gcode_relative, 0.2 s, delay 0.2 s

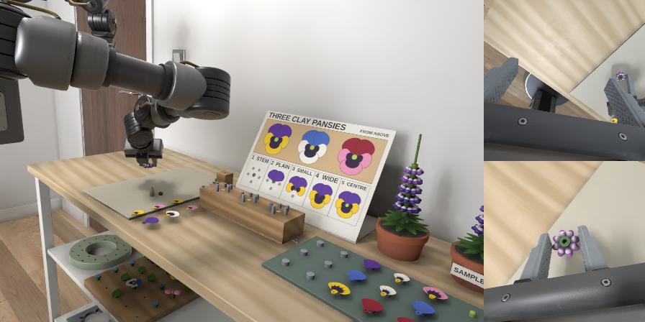R 570 -23 75, 57 46 -68, 63 -77 0, 34. L 583 215 316, 0 0 -100, 34 -94 0, 110. Base. Camera -183 -893 399, 81 53 -26, 56 -82 6

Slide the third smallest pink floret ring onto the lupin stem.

T1 G91 G1 X4.6 Y-46.2 Z15.2 A-0.4 B0.2 C-4.6 S28.6
